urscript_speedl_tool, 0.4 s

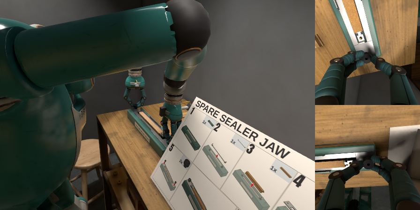R 64 409 595, 0 100 0, 47 0 -89, 13, tips 0 -15 144, 12 16 145, -12 14 145. L -90 405 870, 1 100 0, -99 1 -16, 13, tips 0 15 144, 12 -15 146, -12 -14 146. Base. Camera 486, 2 42 91, 100 -5 0

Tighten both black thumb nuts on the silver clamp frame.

speedl(in_tool([-0.001, 0.001, 0.000, 0.01, 0.00, 0.56]), a=5) # right
rq_move(255) # right
set_thumb([0.000, 0.000, 0.000]) # right
set_index([0.000, 0.000, 0.000]) # right
set_middle([0.000, 0.000, 0.000]) # right
speedl(in_tool([-0.002, 0.001, 0.002, 0.00, -0.01, 0.60]), a=5) # left
rq_move(255) # left
set_thumb([0.000, 0.016, 0.017]) # left
set_index([0.000, -0.015, 0.010]) # left
set_middle([0.000, -0.015, 0.010]) # left
set_base([0.000, 0.000, 0.000])
